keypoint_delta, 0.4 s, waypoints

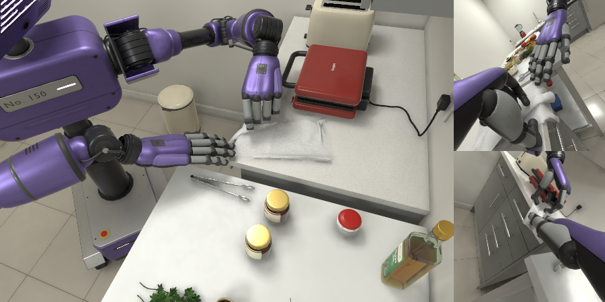R -213 894 628, 19 98 -4, 89 -16 43, 51, tips 97 182 131, 47 251 169, 8 268 178, -31 254 170, -70 215 149. L 34 833 799, -5 97 -25, 18 25 95, 24, tips 29 -47 196, 29 -117 198, 11 -76 130, -17 -71 116, -37 -68 105. Camera 1754, -6 78 63, 100 7 0

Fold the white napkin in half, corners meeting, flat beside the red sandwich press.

R501497500503499502495500499t500500500i500500500m500500500r500500500 L504491497501501503499499495t502504502i500500500m500500500r500500500l500500500
